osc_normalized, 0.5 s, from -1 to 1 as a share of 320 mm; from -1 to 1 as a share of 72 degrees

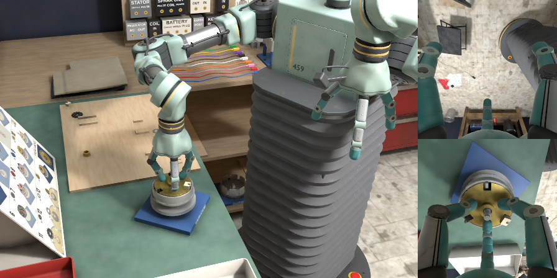R 533 -100 882, 0 0 -100, -40 92 0, 39, tips 0 -27 147, 24 14 146, -24 14 146. L 401 273 1133, 0 0 -100, 0 -100 0, 142, tips 0 82 147, 71 -41 147, -71 -41 147. Base. Camera 1159 589 1601, -62 -57 -54, -68 73 2

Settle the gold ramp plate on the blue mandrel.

[0.001, 0.001, 0.091, 0.000, 0.000, 0.000, 0.44, 0.000, 0.000, 0.000, 0.005, 0.001, 0.002, 0.000, 0.000, 0.000, 0.001, -0.001, 0.000, 0.000, 0.000, 0.000, -1.00, 0.000, 0.000, 0.000, 0.000, 0.000, 0.000, 0.000, 0.000, 0.000, 0.000, 0.000, 0.000]
